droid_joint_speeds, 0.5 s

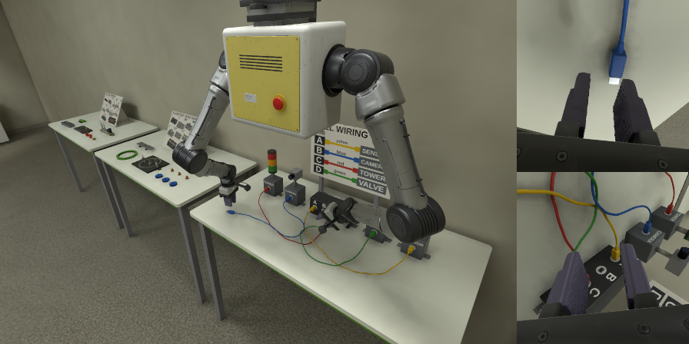R joints -12 34 -55 99 54 -25 13, 168 -59 130, 12 74 -66, -22 67 71, 34. L joints -38 12 18 90 24 -58 87, 78 428 60, -1 0 -100, -95 -30 1, 26. Torso joints 738. Base. Camera -674 -573 876, 61 64 -47, 70 -72 -6

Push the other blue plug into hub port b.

[0.00, 0.00, 0.00, 0.00, 0.00, 0.00, 0.00, 0.64, 0.06, -0.20, -0.01, -0.02, -0.54, 0.01, 0.27, 0.63, 0.000, 0.000, 0.000, 0.000]
